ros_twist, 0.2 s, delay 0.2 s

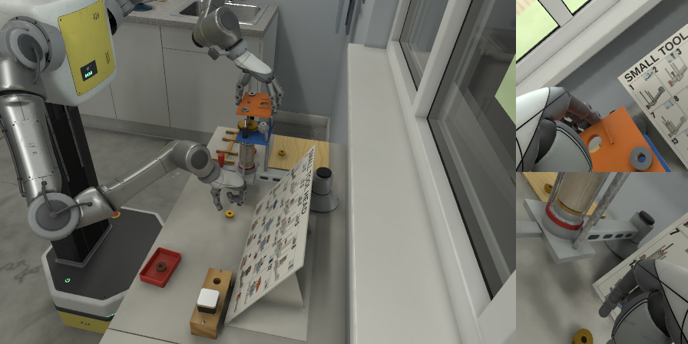R 579 -156 55, -1 0 -100, 86 51 -1, 27, tips 14 20 134, 16 81 135, 7 47 80, -11 43 71. L 618 -11 320, 0 1 -100, -100 1 0, 90, tips 10 2 134, 25 -107 136, 7 -104 136, -11 -106 132. Base. Camera 779 -954 816, -12 78 -61, 98 19 5

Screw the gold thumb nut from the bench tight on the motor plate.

right_twist: {linear: {x: -0.001, y: -0.005, z: -0.002}, angular: {x: 0.00, y: 0.02, z: -0.04}}
right_gripper: {position: 0.027}
right_thumb: {thumb_x: 0.000, thumb_y: 0.000, thumb_z: 0.000}
right_index: {index_x: 0.000, index_y: 0.000, index_z: 0.000}
right_middle: {middle_x: 0.000, middle_y: 0.000, middle_z: 0.000}
right_ring: {ring_x: 0.000, ring_y: 0.000, ring_z: 0.000}
left_twist: {linear: {x: 0.000, y: 0.000, z: 0.000}, angular: {x: 0.00, y: 0.00, z: 0.00}}
left_gripper: {position: 0.075}
left_thumb: {thumb_x: 0.000, thumb_y: 0.000, thumb_z: 0.000}
left_index: {index_x: 0.000, index_y: 0.000, index_z: 0.000}
left_middle: {middle_x: 0.000, middle_y: 0.000, middle_z: 0.000}
left_ring: {ring_x: -0.005, ring_y: 0.000, ring_z: 0.000}
cmd_vel: {linear: {x: 0.000, y: 0.000}, angular: {z: 0.00}}
